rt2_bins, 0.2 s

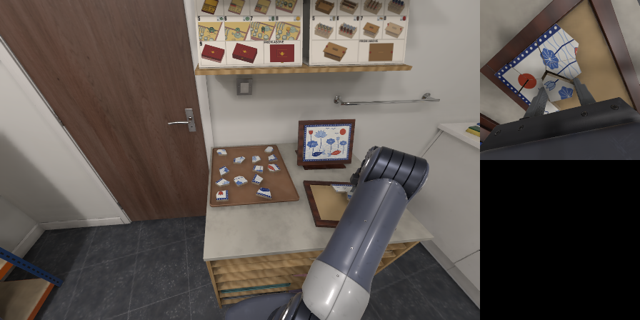R 487 -417 864, 0 0 -100, -89 46 1, 54. Base. Camera 26 144 1492, 77 -7 -63, -10 -100 0

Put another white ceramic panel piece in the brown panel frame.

0 128 127 126 128 128 128 154 128 128 128
